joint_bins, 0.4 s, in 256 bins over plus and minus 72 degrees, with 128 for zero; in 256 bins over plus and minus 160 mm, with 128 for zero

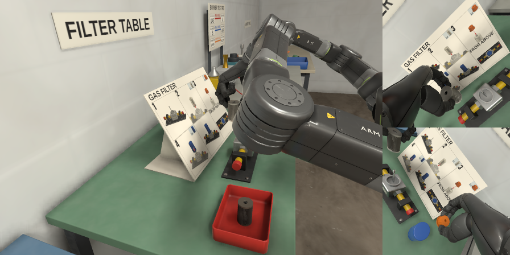R joints 136 73 -97 104 -78 78 -172, 479 -336 202, -1 0 -100, 91 43 -1, 18, tips 15 29 124, 24 62 125, 6 63 126, -10 43 56, -22 41 51. L joints 119 11 -75 93 75 -97 70, 492 -52 217, 0 0 -100, -99 17 0, 27, tips 16 -25 124, 24 -66 125, 6 -68 125, -10 -42 56, -22 -42 51. Torso joints 182. Base. Camera 337 622 459, 37 -83 -42, -92 -38 -5

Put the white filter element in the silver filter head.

129 128 129 128 128 129 128 10 128 128 128 128 128 128 128 128 128 128 128 128 128 128 128 132 114 124 123 129 129 138 33 128 128 128 128 128 128 128 128 128 128 128 128 128 128 128 125 128 128 128
